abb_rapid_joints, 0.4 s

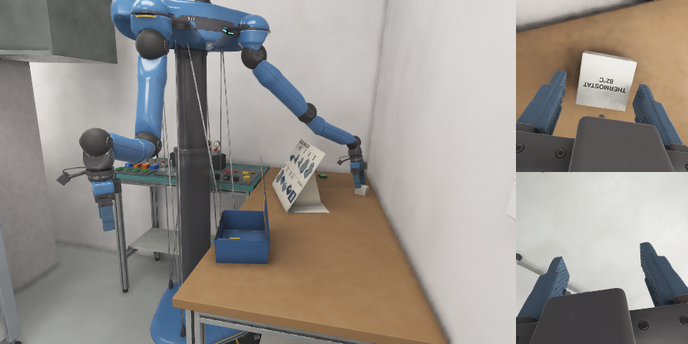R joints 35 10 98 0 -111 -125, 408 -447 143, -4 3 -100, 100 0 -4, 80. L joints 76 42 26 15 -60 -58, 271 777 48, 25 11 -96, 41 -91 1, 76. Torso joints 842. Base. Camera 1324 -518 507, -82 51 -25, 52 85 3
T_ROB_R: MoveAbsJ [35.3,9.9,97.6,0.1,-110.5,-125.3], vmax, fine, tool0;
T_ROB_R: g_MoveTo 80.3;
T_ROB_L: MoveAbsJ [76.0,42.5,26.1,14.8,-59.7,-58.5], vmax, fine, tool0;
T_ROB_L: g_MoveTo 75.6;
Set_torso [842.4];
Set_base [0.0,0.0,0.0];

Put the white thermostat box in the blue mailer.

T_ROB_L: MoveAbsJ [77.1,41.4,23.8,20.0,-53.8,-62.6], vmax, fine, tool0;
Set_base [0.1,0.0,0.0];
